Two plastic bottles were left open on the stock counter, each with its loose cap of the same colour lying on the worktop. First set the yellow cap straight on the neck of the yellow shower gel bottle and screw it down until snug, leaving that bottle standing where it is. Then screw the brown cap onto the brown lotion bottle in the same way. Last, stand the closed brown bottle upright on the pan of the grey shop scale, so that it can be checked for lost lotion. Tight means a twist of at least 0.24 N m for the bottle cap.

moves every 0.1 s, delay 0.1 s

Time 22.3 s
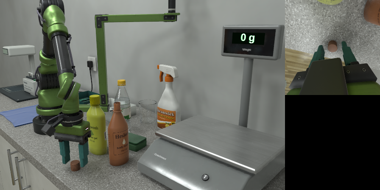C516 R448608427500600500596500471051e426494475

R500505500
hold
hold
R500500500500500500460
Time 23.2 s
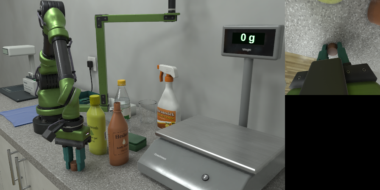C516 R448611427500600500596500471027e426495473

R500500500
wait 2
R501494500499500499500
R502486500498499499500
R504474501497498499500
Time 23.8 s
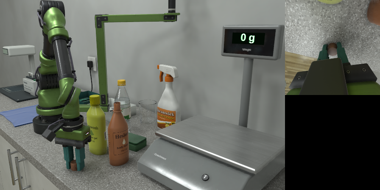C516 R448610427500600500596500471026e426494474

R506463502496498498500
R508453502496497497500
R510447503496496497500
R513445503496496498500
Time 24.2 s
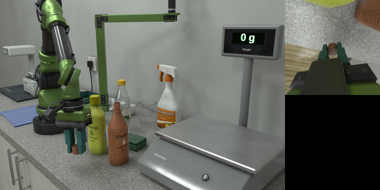C516 R451595428504600494596495474026e420488484

R514446504496496498500
R515447505497496498500
R517448507498496498500
R521453509499496500500
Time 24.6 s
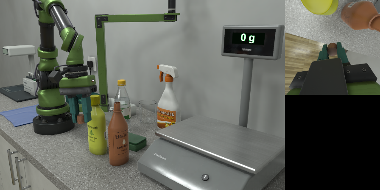C516 R457571430508599488598490480026e414483496

R524460510501496501500
R530470513504496502500
R534480516506497504500
R534488517506497505500
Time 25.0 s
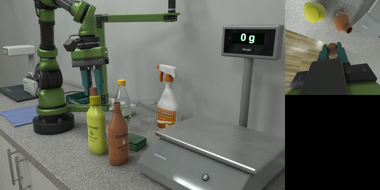C516 R467553435507599490599491486026e414482499

R531492515506497504500
R523496511505498503500
R514498507503499502500e513504496
R507499503
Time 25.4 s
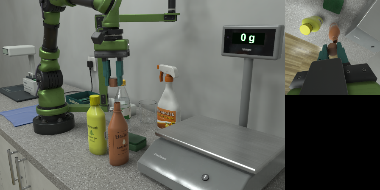C516 R480549441501600499599499490026e421485494

hold
R500500500
hold
hold
R499504497
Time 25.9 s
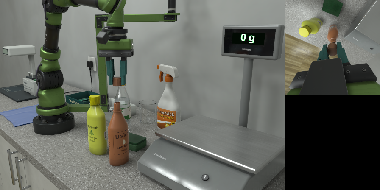C516 R481549442500600500599500490026e423485494

R499508495
R499515492
R499519490
R499519491
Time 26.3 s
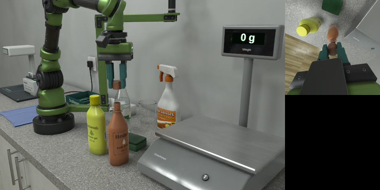C516 R481552440500600500600500490026e424486492

R499516494
R500512498
R500508500
hold
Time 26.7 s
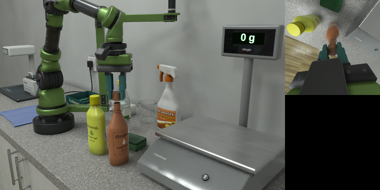C516 R481560438500600500599500490026e425487490

hold
hold
R500501500
R501504500
R501506500
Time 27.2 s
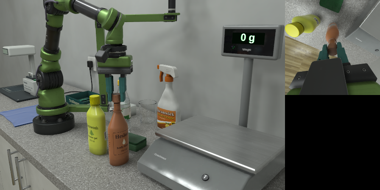C516 R481561438500600500600500490026e425487490

R500506500
R500505500
R500505500
R500505500
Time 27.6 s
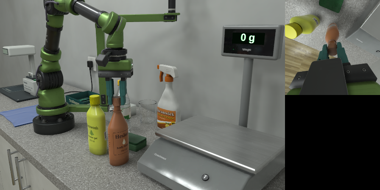C516 R481563438500600500600500490026e426487490

R500506500
R500506500
R500506500
R500506500
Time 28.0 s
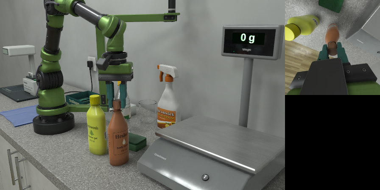C516 R481566438500600500600500490026e426487489

R500500500
hold
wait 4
R500502500
R500505500500503500500
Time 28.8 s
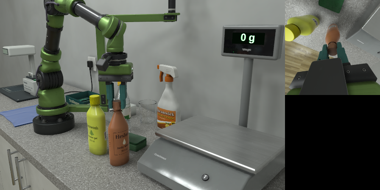C516 R481566438500600500600500490026e426487489

R499507500500518500500
R499509501500537500500
R499509501500550500500
R498510501500557500500
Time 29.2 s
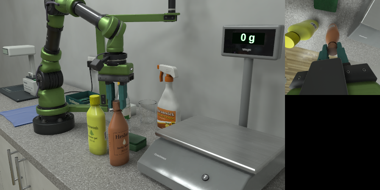C516 R481566438500600500593500464026e427487490

R498510501500560500500
R498510501501560501500
R499510501501560501500
R499510502501561501500
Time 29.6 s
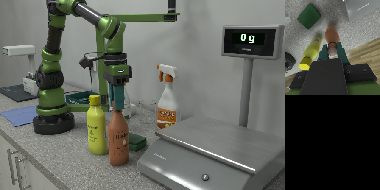C516 R481566438501600500534499406026e428487491

R498510502501561501500e501501498
R499510502501561501500e500501497
R499510502501560500500e501501498
R499510503501560501500e502501499
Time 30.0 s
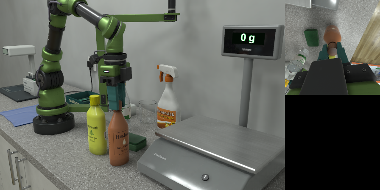C516 R481566438501600499448500415026e428487491

R499511503501561501500e502501498
R499511502501561500500e502501498
R499511502501560500500e502502498
R500511502501560500500e503502498
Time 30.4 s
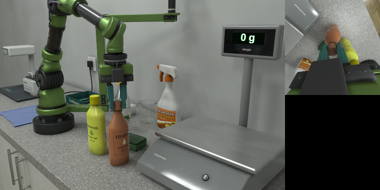C516 R481566438501600499401501487026e428487492

R500511502501560500500e503502497
R500511502501561500500e503502498
R500511502501561500500e502502497
R500511502501556500500
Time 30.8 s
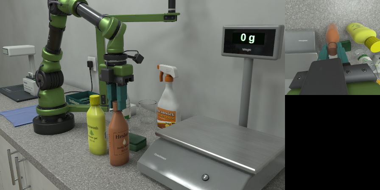C516 R481567438500600499428501569026e429488492

R500511502501535500500
R500511502501514500500
hold
hold
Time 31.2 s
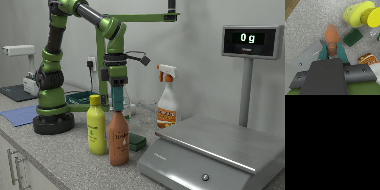C516 R481567438500600500473500596026e429488492

R500508501
R500505501
R500502500
R500501500500500500523
R500500500
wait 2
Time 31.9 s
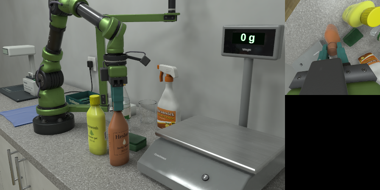C516 R481567438500600500473500596026e429488492

hold
hold
R500500500500496500500
R500500500500478500500
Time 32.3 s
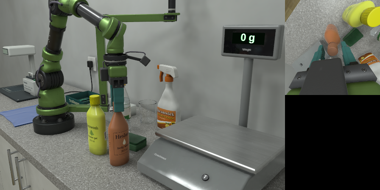C516 R481567438500600500473500596049e429488492

R500500500500458500500
R500500500500448500500
R500500500500446500500
R500500500500447500500
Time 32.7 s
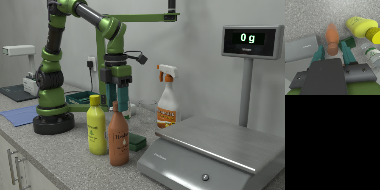C516 R481567438500600500429500570049e428488490

R499500500500447500495
R499500500500446500500
R500500499500446500500
R500500499500446500505
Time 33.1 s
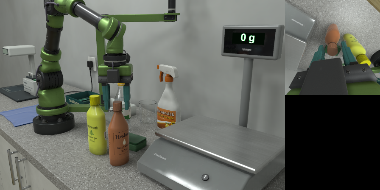C516 R481567438500600500400500498049e426488489

R500500500500450500460
R500500500500469500460
R500500500500489501460
hold
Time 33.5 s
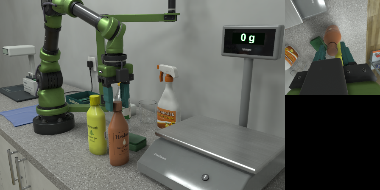C516 R481567438500600500423500436044e425488487

R500500500500500500500
R500500500500500500471
hold
R499503500
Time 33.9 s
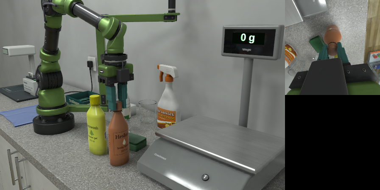C516 R481567438500600500424500435027e425488487

R499507500
R498511501
R498514501
hold
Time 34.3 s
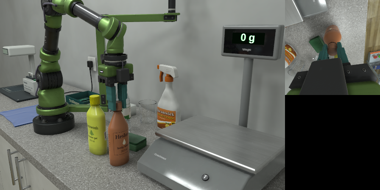C516 R481567438500600499424500435027e425488487

R498515501
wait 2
R498515501501514500500
R498516501501529500500
R498517502501544500500
R498517502501551501500
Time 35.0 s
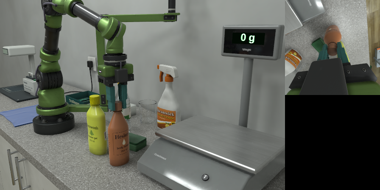C516 R481567437501600499413500451027e425488487

R498516502502536501500
hold
hold
R498516503
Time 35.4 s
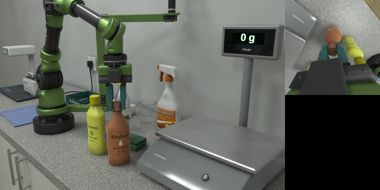C516 R481567437501600499400501497027e426488489

hold
R498512502
R499507501
R499504500
R500501500501501501522
R500500501
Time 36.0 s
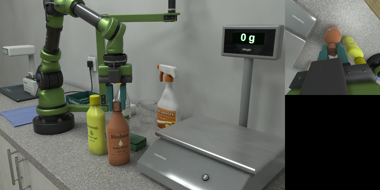C516 R481567437500600499400500498027e426488488

hold
hold
R500500500
hold
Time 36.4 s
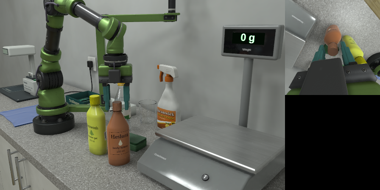C516 R481567437500600500400500498049e426488488

R500500500500499499500
R500499500499495498500
R500498500498490496500
R500496499497481493500
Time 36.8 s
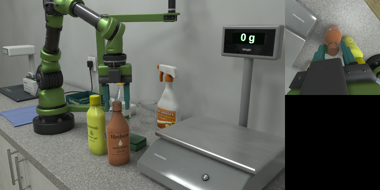C516 R481567437502600499400502493049e426488488

R501495499494472491503
R501495500490465488500
R501495500487461486500
R501497499484460485500
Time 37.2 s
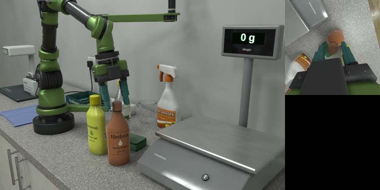C516 R481565437520598493414514450049e419485492

R502500500481462485503
R501502500480467486496
R501502499481473488500
R501501499485481492500
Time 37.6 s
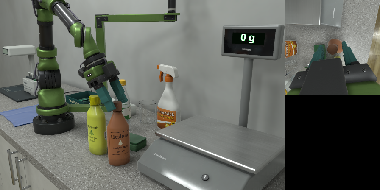C516 R482565437546587485455509411052e411482499

R500501500490488495460
R500501501495494498460
R500500500499498499466
R500500500500500500500
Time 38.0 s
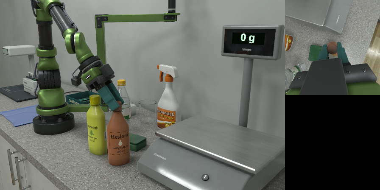C516 R482565437555582482469500405027e409481501

hold
hold
hold
R500495500
R500489500
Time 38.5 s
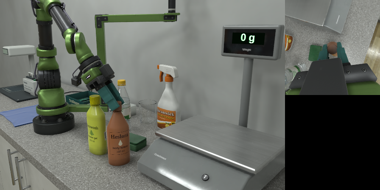C516 R482565437554582482469500405026e409481501

R501478499
R500467500
R500458500
R501453500
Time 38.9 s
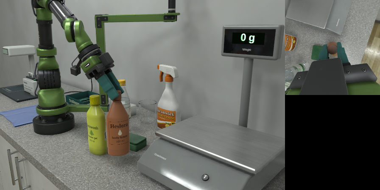C516 R482555437554582482469500405026e408481505

R506452499
R512455500
R524462500500501499500
R534469500500502499500
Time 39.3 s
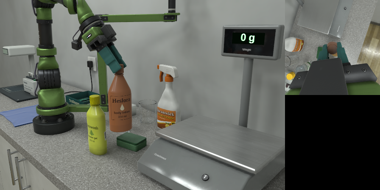C516 R486535437554582482469500405026e407480509

R545478500500503500500
R552486500500504500500
R555493500500504499500
R556497500499504499500
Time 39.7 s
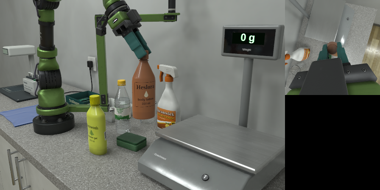C516 R506527437552583480464500407026e413482499

R557499500499504499500
R557500501500504499500
R554502500500504499500
R551505500499503499500
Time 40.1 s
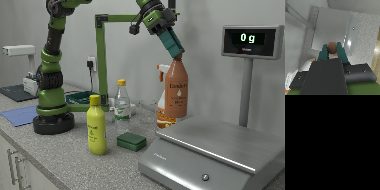C516 R530527438551583477458500409026e429489488

R544510500499502499500
R536514500
R526516500
R517515500
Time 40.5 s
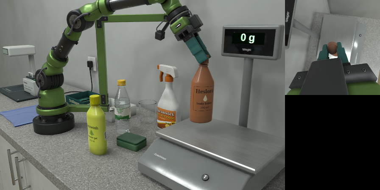C516 R547532439551582475455500410026e447501483

R508510499
R503505500
R500501500
R500500500
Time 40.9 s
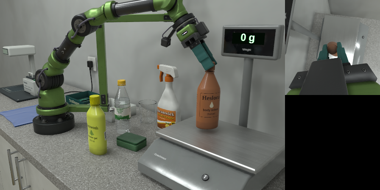C516 R551536439551582475456500410026e451504483

hold
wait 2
R500501500
R500504500
R500505500
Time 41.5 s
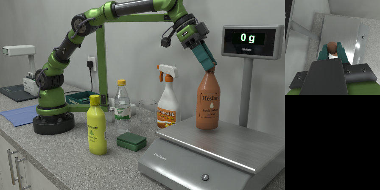C516 R551537439551582475456500410026e451504483

R499504500
R499504501
R500505501
R500506500
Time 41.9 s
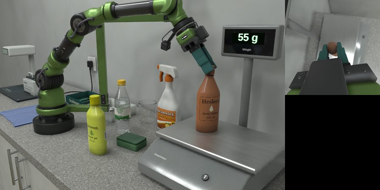C516 R551539439551582475456500410026e450504483

R500499500500500500500
hold
hold
hold
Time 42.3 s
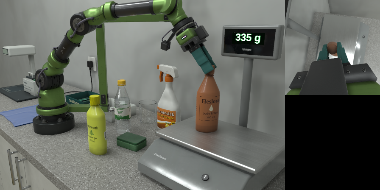C516 R551539439551582474456500410026e450504483

hold
hold
R500500500500500500539
hold
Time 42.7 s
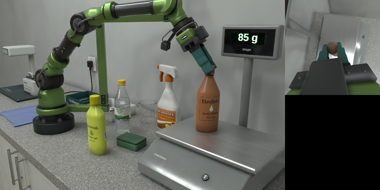C516 R551539439551582474456500410026e450504483

hold
hold
hold
hold
